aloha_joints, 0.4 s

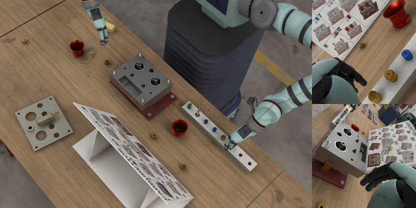R joints 58 66 -38 111 116 -79 4, 476 -171 966, -1 0 -100, 36 93 0, 54, tips 13 6 105, 18 73 105, 3 72 105. L joints 46 112 -78 125 40 -18 69, 379 430 849, 0 0 -100, -99 15 0, 28, tips 12 -11 105, 13 -67 105, 5 -37 62. Torso joints 221. Base. Camera 1048 630 2143, -38 -33 -86, -73 68 6
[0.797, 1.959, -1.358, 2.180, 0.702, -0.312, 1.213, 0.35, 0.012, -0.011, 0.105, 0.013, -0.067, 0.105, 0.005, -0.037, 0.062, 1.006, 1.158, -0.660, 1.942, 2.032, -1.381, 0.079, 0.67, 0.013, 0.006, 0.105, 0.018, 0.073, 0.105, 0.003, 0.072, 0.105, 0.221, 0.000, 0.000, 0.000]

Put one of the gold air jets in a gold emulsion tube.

[0.788, 1.935, -1.366, 2.166, 0.634, -0.316, 1.271, 0.25, 0.012, -0.017, 0.105, 0.013, -0.060, 0.105, 0.004, -0.037, 0.062, 1.006, 1.158, -0.660, 1.942, 2.032, -1.381, 0.079, 0.67, 0.013, 0.006, 0.105, 0.018, 0.073, 0.105, 0.003, 0.072, 0.105, 0.221, 0.000, 0.000, 0.000]
